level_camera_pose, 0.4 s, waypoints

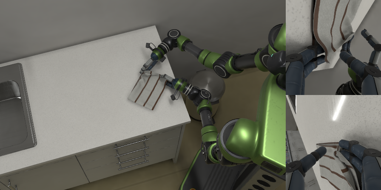R -9 1899 1054, -63 61 -48, 31 76 57, 25, tips 0 -22 146, 12 19 147, -12 21 147. L 102 1911 1010, -66 47 59, -52 -85 9, 24, tips 0 21 146, 12 -20 147, -12 -20 146. Camera 1951, -1 90 43, 100 1 0
R498975513437561452531576557025t500500500i500500500m500500500 L525978502434547559448415509024t500500500i500500500m500500500

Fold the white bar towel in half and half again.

R502974520437561452531576557032t500497500i500505500m500503500 L533977499434547559448415509030t500503500i500497500m500497500
